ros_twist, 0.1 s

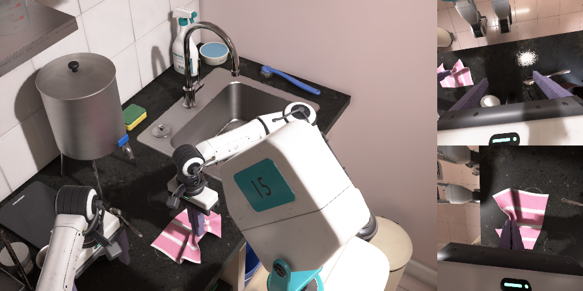R 426 -179 861, -7 0 -100, 100 -5 -7, 2. L 440 139 1027, 0 0 -100, 0 100 0, 128. Camera -92 471 1971, 41 -60 -69, -83 -55 -1

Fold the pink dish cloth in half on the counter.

right_twist: {linear: {x: 0.117, y: -0.005, z: 0.013}, angular: {x: 0.00, y: 0.00, z: 0.00}}
right_gripper: {position: 0.002}
left_twist: {linear: {x: 0.000, y: 0.000, z: 0.000}, angular: {x: 0.00, y: 0.00, z: 0.00}}
left_gripper: {position: 0.128}
